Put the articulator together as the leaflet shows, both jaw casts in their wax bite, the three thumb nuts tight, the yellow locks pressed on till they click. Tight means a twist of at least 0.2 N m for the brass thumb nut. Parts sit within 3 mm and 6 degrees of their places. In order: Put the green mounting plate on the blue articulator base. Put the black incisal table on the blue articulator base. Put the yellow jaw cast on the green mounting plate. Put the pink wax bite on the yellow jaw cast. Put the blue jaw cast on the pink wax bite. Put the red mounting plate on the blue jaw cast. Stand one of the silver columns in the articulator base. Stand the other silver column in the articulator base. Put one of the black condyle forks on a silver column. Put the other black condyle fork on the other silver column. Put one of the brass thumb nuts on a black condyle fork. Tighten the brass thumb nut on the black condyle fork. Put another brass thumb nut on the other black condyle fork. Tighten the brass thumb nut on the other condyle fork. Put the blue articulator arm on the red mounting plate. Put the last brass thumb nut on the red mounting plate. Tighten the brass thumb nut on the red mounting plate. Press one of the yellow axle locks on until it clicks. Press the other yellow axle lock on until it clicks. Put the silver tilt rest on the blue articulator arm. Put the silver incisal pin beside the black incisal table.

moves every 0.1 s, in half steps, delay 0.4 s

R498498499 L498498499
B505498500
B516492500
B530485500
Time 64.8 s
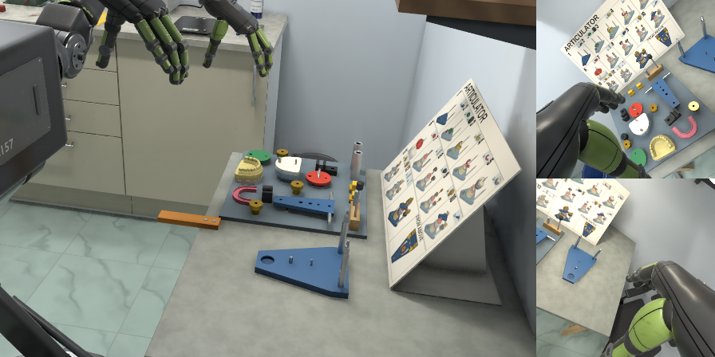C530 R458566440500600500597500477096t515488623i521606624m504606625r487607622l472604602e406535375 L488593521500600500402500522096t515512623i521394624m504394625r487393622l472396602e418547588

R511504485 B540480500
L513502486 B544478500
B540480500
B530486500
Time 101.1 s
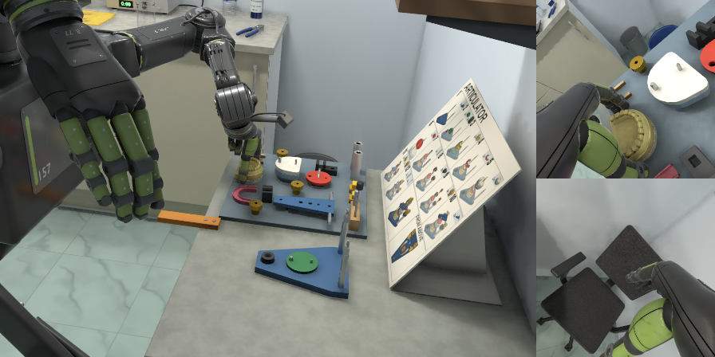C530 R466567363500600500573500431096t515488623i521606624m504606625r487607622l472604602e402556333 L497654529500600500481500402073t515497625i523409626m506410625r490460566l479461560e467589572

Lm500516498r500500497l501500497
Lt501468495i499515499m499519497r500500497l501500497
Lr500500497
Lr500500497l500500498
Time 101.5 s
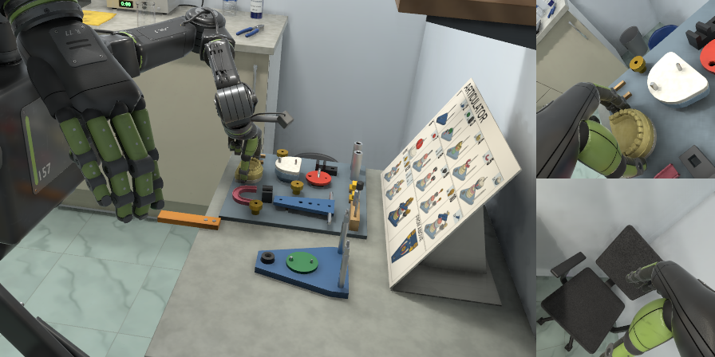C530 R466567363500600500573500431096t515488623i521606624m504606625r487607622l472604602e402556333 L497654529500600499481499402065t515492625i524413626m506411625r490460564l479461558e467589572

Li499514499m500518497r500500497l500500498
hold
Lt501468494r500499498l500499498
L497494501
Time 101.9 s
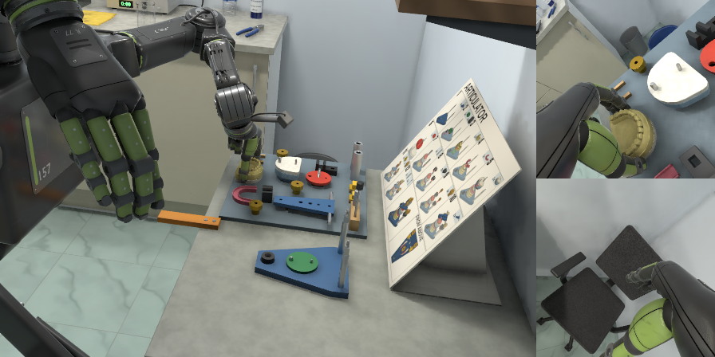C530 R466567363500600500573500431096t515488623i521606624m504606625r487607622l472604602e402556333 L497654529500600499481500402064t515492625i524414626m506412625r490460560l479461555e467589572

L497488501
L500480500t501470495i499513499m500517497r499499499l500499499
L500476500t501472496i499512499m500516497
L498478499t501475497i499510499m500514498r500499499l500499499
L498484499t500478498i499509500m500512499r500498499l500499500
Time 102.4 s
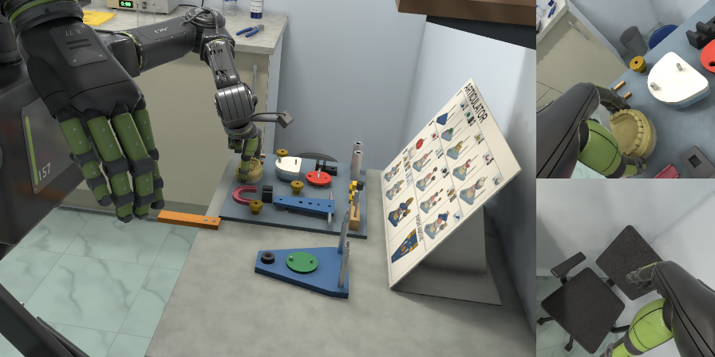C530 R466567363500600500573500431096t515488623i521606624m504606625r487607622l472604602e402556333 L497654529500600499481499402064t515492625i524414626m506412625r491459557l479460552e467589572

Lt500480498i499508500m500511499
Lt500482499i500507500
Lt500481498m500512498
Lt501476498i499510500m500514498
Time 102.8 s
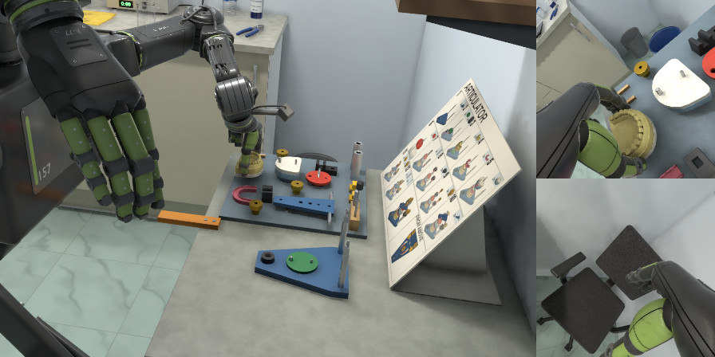C530 R466567363500600500573500431096t515488623i521606624m504606625r487607622l472604602e402556333 L497650529500600499481499402064t515492625i524414626m506412625r490458556l478459551e466588573

L499492497500502500500t501472496i499512499m500516497
L502476490500512500500
L507466475500528500500
L516470452500552500500t501473497i499510500m499515498
L522482435500574500500t501475497e517482482
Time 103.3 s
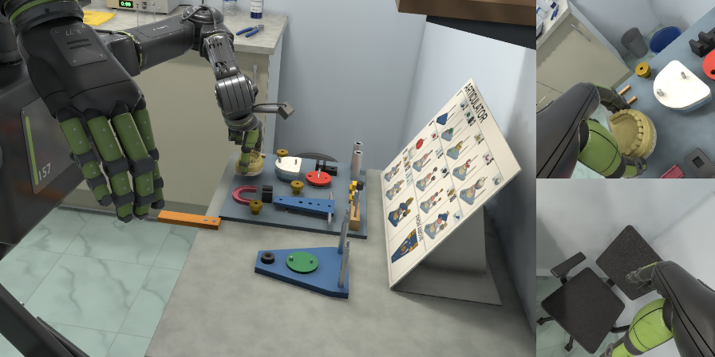C530 R466567363500600500573500431096t515488623i521606624m504606625r487607622l472604602e402556333 L497649529500600499481499402065t515492625i524414626m507411625r490457556l478458551e466588573

L525492428501582498500i499509500m500514498
L523498427498582499500m500514498
L523500427498582499500i499510499
L525498428498582499500e502494496
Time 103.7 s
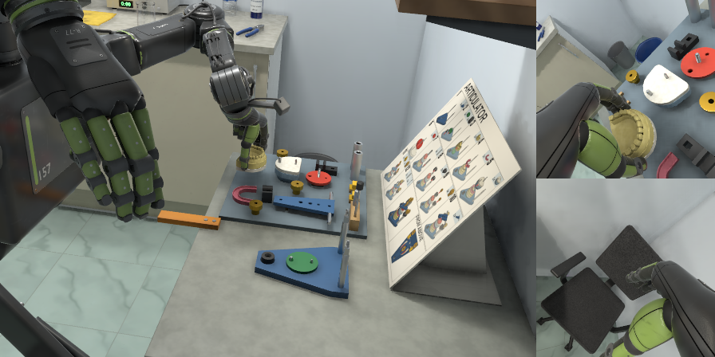C530 R466567363500600500573500431096t515488623i521606624m504606625r487607622l472604602e402556333 L499644523500600499459499409064t515492625i524414626m507412625r490457556l478458551e468586571

L525498428500582500500
L525498428498582499500
L525500428498584499500t501476497i499509500m500513498
L525500428498584499500
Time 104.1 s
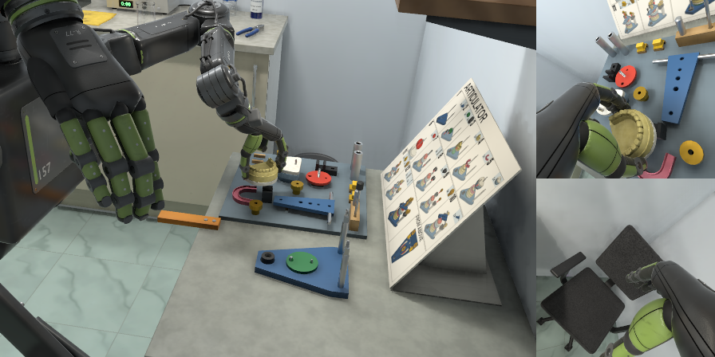C530 R466567363500600500573500431096t515488623i521606624m504606625r487607622l472604602e402556332 L505643507500600500413500450065t515492625i524414626m506412625r490457556l478458551e470584569

L525500428498582499500t501478498e513494486
L525498428498582499500e520490481
L525496428497582501500e529488467
L525496428497582501500t500476497
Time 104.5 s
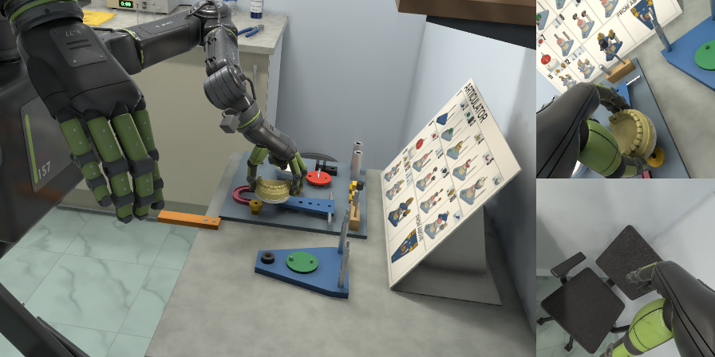C530 R466567363500600500573500431096t515488623i521606624m504606625r487607622l472604602e402556332 L510644490499600501401499512065t515492625i523414625m506412625r490457556l478458551e471584568

L523498431496578498500
L522496435496574498500
L521500437497572501500
L522502435497572501500
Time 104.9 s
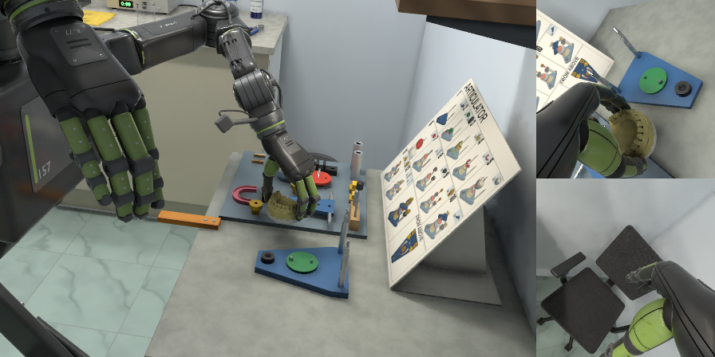C530 R466567363500600500573500431096t515488623i521606624m504606625r487607622l472604602e402556332 L516644474499600501427499569065t515492625i523414626m506412625r490457556l478458551e476582563

L517510446498560499500
L509520462498542499500
L504516482498524499500e515518467
Re498494499 Le505502489
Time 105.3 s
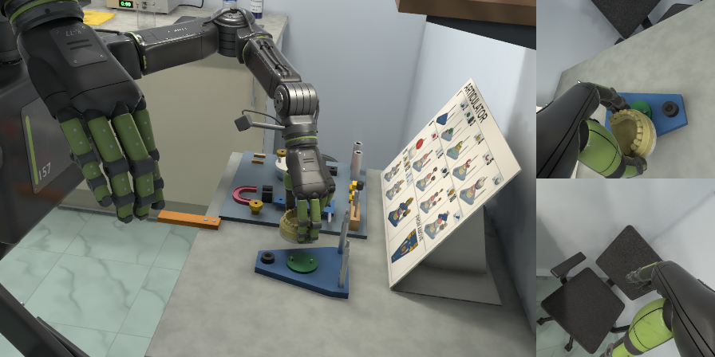C530 R466567363500600500573500431096t515488623i521606624m504606625r487607622l472604602e402556332 L522644460500600501476499597065t515492625i523414626m506412625r490457556l478458551e486584550

L499498502
hold
hold
L499498502
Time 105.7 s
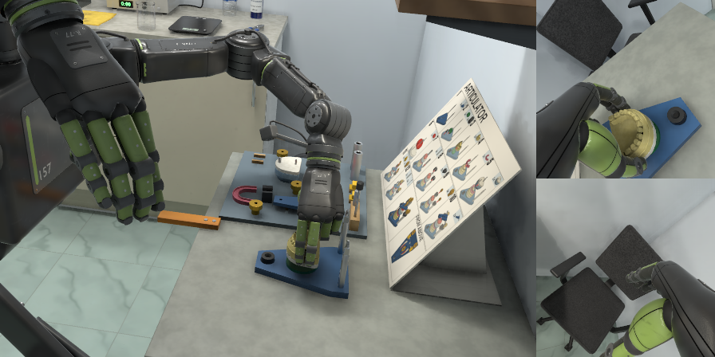C530 R466567363500600500573500431096t515488623i521606624m504606625r487607622l472604602e402555332 L525648451499600500510500599065t515492625i523414626m506412625r490457556l478458551e492591538

L496500503501500498500
L496502503
L497502501
L499504502
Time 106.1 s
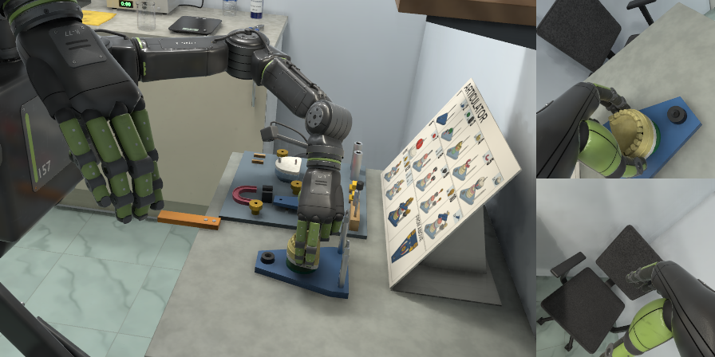C530 R466567363500600500573500431096t515488623i521606624m504606625r487607622l472604602e401555332 L525648451500600500511500599065t515492625i523414626m506412625r490457556l478458551e492590538

L499504502
L499506502
L497508501
L496506503
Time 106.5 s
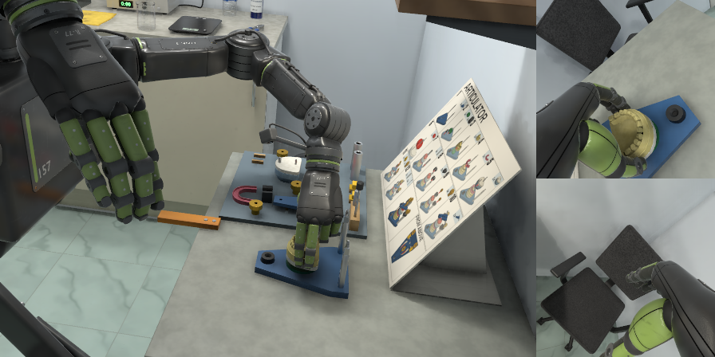C530 R466567363500600500573500431096t515488623i521606624m504606625r487607622l472604602e401555332 L524650451501600500511500599065t515492625i523414626m506412625r490457556l478458551e492591538

L498504504
hold
hold
L499500502t500485499i500506500m500509499
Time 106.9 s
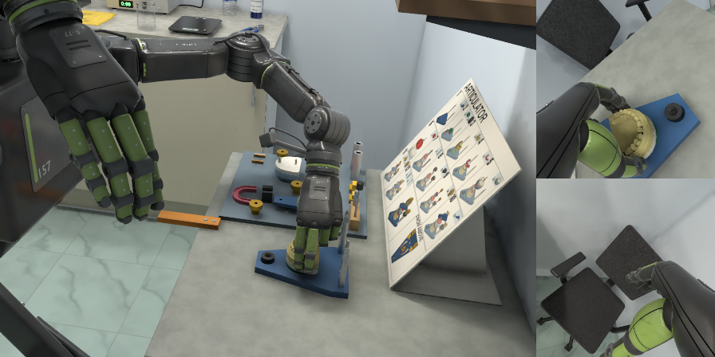C530 R466567363500600500573500431096t515488623i521606624m504606625r487607622l472604602e401555332 L524652451501600500511500599065t515492624i523414626m506411625r490457556l478458551e492592538

Lt500497500i500502500m500502500
Lt500501500i500498500m500499500
Lt500503500i500496500m500497500
Lt500508500i500494500m500494500r500501501l500500501
Lt500511500i500491500m500490500r500502504l501502503
Lt500508500i500494500m500495500r500501503l501503504
Lt500503500m500499500r500501506l501502505
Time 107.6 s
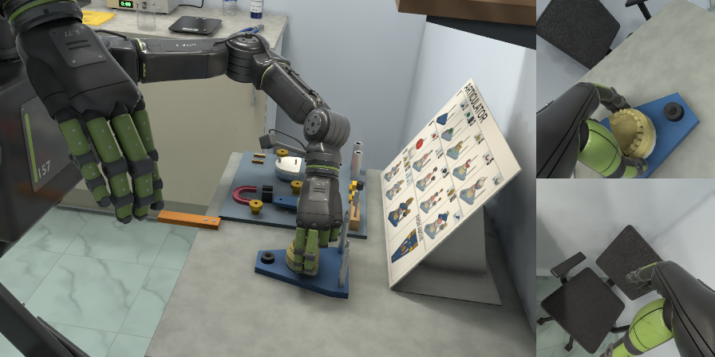C530 R466567363500600500573500431096t515488623i521606624m504606625r487607622l472604602e401555332 L524652451501600500511500599068t515494624i524412626m506409625r490457556l478458551e492592538

Lm500502500l500501504
Lr500500503l500500503
Lr500500502
Lr500500502l501500502
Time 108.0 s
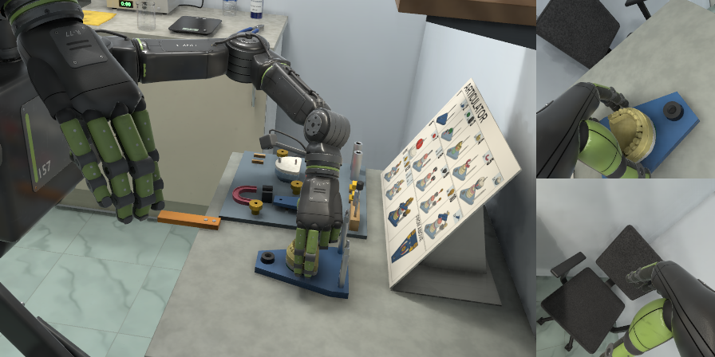C530 R466567363500600500573500431096t515488623i521606624m504606625r487607622l472604602e401555332 L525652451501600500511500599087t515504625i524403626m506401625r490458559l479461554e492592538

hold
Lr500501501l500500501
L497494501r500501501
L497486501
L498474504
L498454504
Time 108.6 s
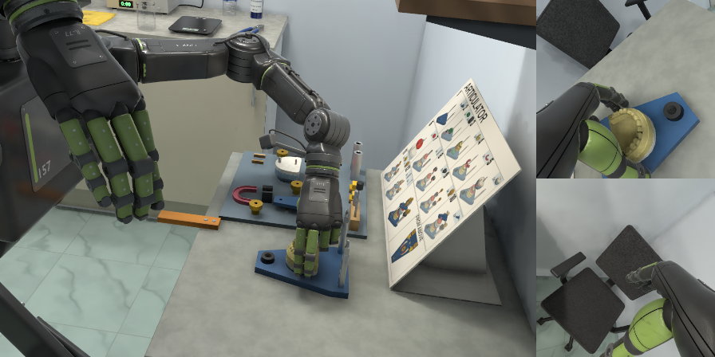C530 R466567363500600500573500431096t515488623i521606624m504606625r487607622l472604602e401555332 L525652451501600500511500599086t515504625i524403626m506403625r490459565l479461559e492592538

L491442514500498500500t500493500i500507500m500508500e494470513
L477456544500490500500t500489500i500511500m500512500e478472547
L464480576500482500500t500490500i500511500m500512500e458480580
L457496590500478500500t500490500i500511500m500512500
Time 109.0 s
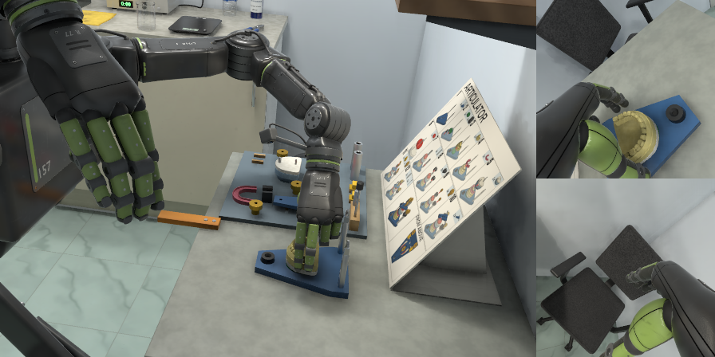C530 R466567363500600500573500431096t515488623i521606624m504606625r487607622l472604602e401555332 L524648451501600500511500599086t515504625i524403626m506403625r490460566l478461560e492591538

L457506592499478502500t500490500i500511500m500512500
L457510590499478502500t500490500i500511500m500512500
L456512590502478501500t500491500i500512500m500512500
L456510588502478501500t500490500i500506500m500505500
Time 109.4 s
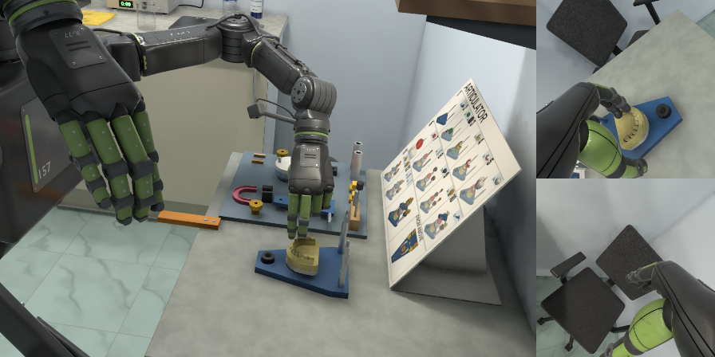C530 R466567363500600500573500431096t515488623i521606624m504606625r487607622l472604602e401555332 L519641462501600500501500600063t515493625i524415626m506416625r490460566l478461560e487585549

L456510588499478502500t500490500i500506500m500504500
L456512590499478502500t500495499i500505499m500504499
L456512590502478501500t500499500i500503500m500501500
L457514586502480501500t500499500m500501500
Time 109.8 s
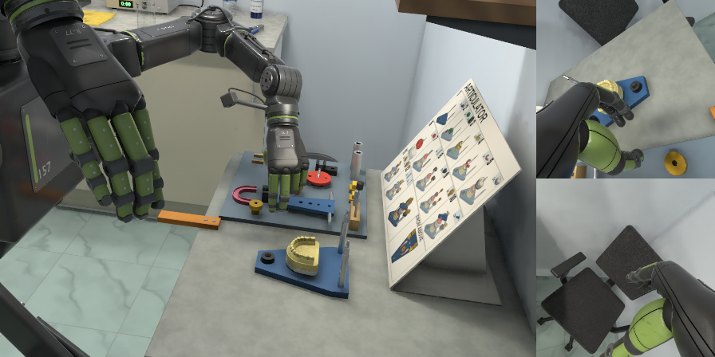C530 R466567363500600500573500431096t515488623i521606624m504606625r487607622l472604602e401555332 L509643482501600500484500599036t515481625i524430626m506431625r490460566l478461560e472587568

L462518577499482502500m500499500
L473524553501488503500
L485526528502494501500
L496514509
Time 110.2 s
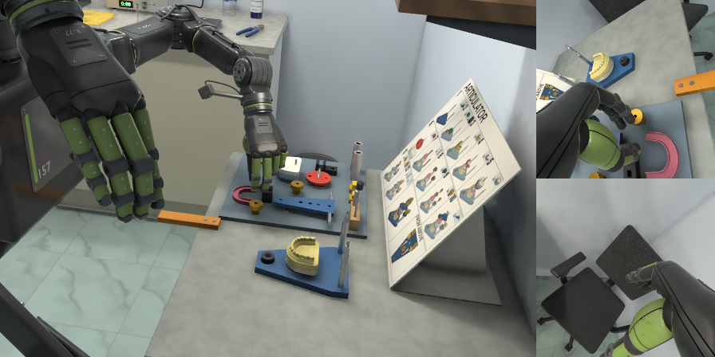C530 R466567363500600500573500431096t515488623i521606624m504606625r487607622l472604602e401555332 L500646502501600500467500594026t515475624i524434625m506434625r490460566l478461560e450591582

hold
L502498501
L500498500500498500500
hold
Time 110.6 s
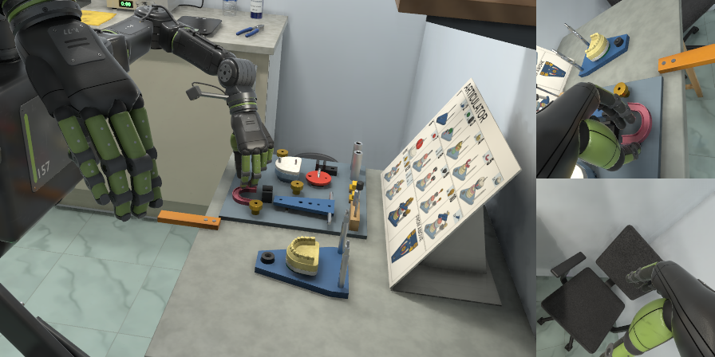C530 R466566363500600500573500431096t515488623i521606624m504606625r487607622l472604602e401555332 L495651512500600500460500591025t515473625i524434626m506433625r490460566l478461560e435593587

L498498499500500500500
hold
hold
hold
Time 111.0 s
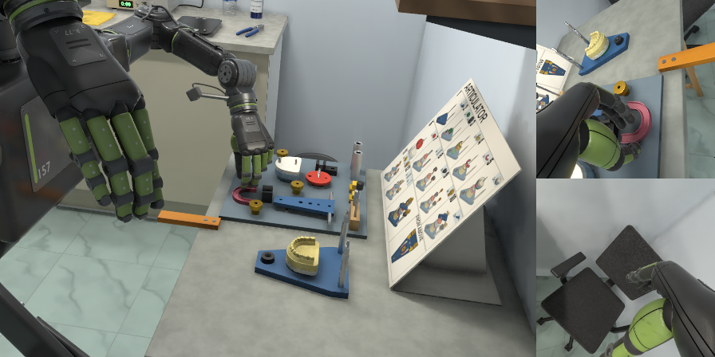C530 R466567363500600500573500431096t515488623i521606624m504606625r487607622l472604602e401555332 L495651512500600500459500591025t515473625i524434626m506433625r490460566l478461560e435593587

hold
L501500498
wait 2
L499510497
L499520497500502500500
L500520500
L500514500
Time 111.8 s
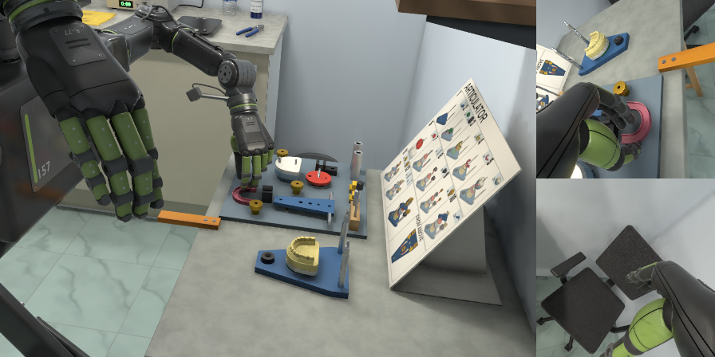C530 R466566363500600500573500431096t515488623i521606624m504606625r487607622l472604602e401555332 L495651512500600500459500591025t515473625i524434626m506433625r490460566l478461560e435593587

L500506500
hold
Lt500494500i500506500m500504501
hold
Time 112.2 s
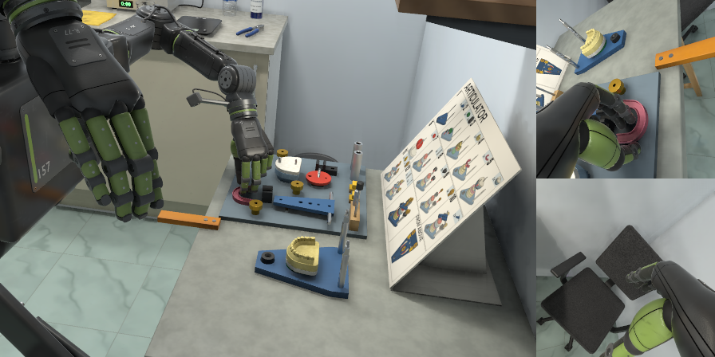C530 R466567363500600500573500431096t515488623i521606624m504606625r487607622l472604602e401555332 L495655512500600500460500592025t515473625i524434626m506433625r490460566l478461560e436593587

Lt500494500i500507499m500505500
Lt500495500i500509499m500506500
Lm500506499
Lt500496499i499502499m500502499
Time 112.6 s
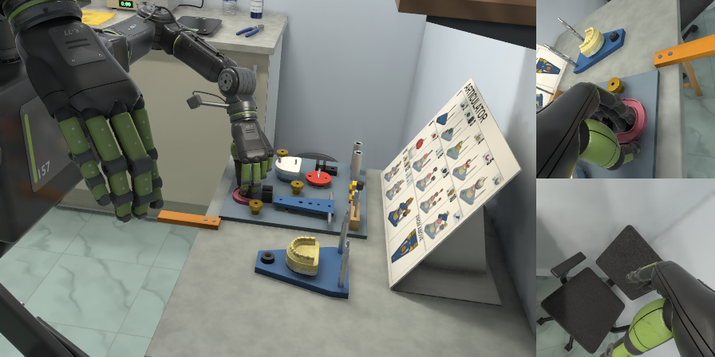C530 R466567363500600500573500431096t515488623i521606624m504606625r487607622l472604602e401555332 L495655512500600500460500592020t515471625i524435626m506435626r490460566l478461560e436593587

Lt501491497i499502498m500503498r500500498l501499498
Lt501487496i498504498m499505497r500500497
Li499505498r500500497l501500497
L500498500t501487496i499507498m499506497r500500497l500500497
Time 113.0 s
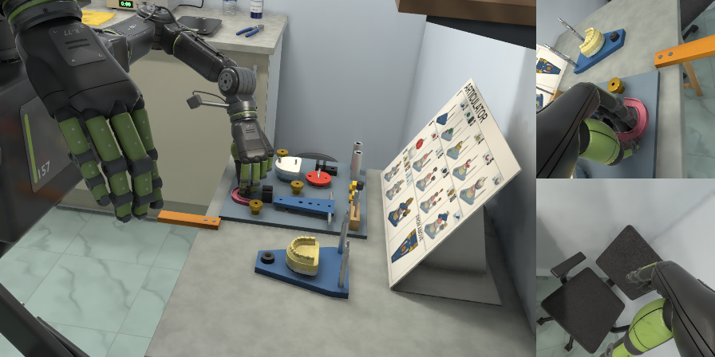C530 R466567363500600500573500431096t515488623i521606624m504606625r487607622l472604602e401555332 L495655512500600500460500592013t515468625i525441626m507439626r490460566l478461560e436593587

L501492498m500506498r500500497
L501484498i499506498r500500497l500500498
L498478499r500500497l501499498
L498480499
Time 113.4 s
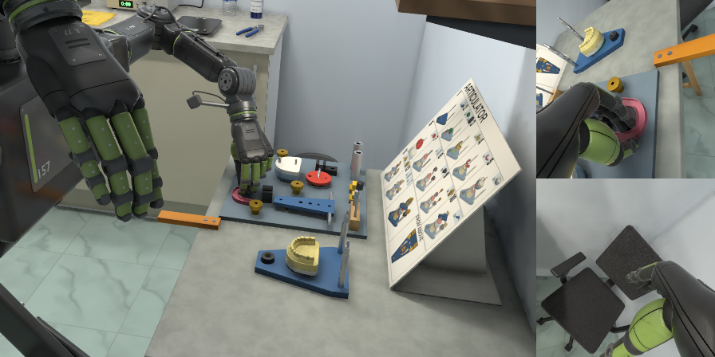C530 R466566363500600500573500431096t515488623i521606624m504606625r487607622l472604602e401555332 L495655512500600500460500592012t515467625i524441625m506439625r490460563l479461557e436593587

L498484499r500499498l500499498
L500490500
hold
Lm499507497r499499499l500499499
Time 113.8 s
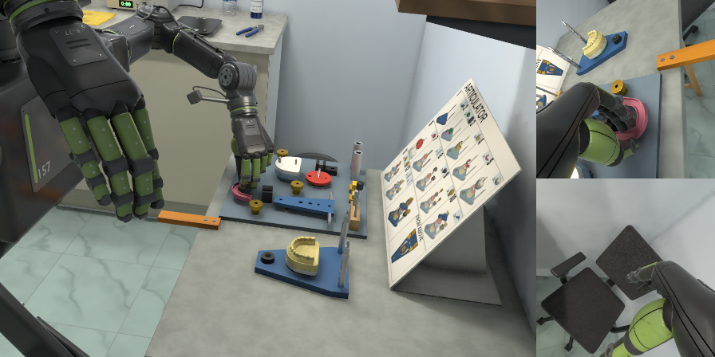C530 R466567363500600500573500431096t515488623i521606624m504606625r487607622l472604602e401555332 L495652512500600500460500592012t515466624i524441625m507439626r490460559l479460554e435593587

hold
L499496497
L504484486t501490497i499505499m500506498r500499499l500500499
L513472473500498500500t501491497m500505498
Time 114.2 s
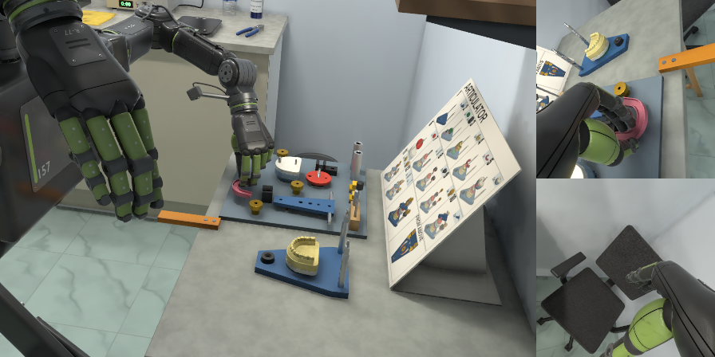C530 R466566363500600500573500431096t515488623i521606624m504606625r487607622l472604602e401555332 L495651512500600500460500592012t515466624i524441625m507439626r490459558l479459552e435593587

L526472446500496500500i500504499r500498499
L537478422500496500500t501492498r500499500
Re500500500 L544482412500496500500l500500501e598478460
L544484410501494498500m500504498e596470452
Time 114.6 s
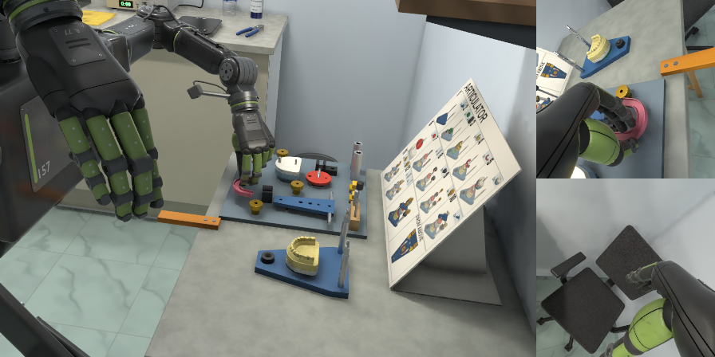C530 R466566363500600500573500431096t515488623i521606624m504606625r487607622l472604602e401555332 L496649510500600500460500592012t515466624i523441626m506439626r490458556l478458551e436593587

L543484410499494497500r500500501l501500501
L541486409498494499500t501492498
L543486410498494499500i499503499
L543486410499494497500
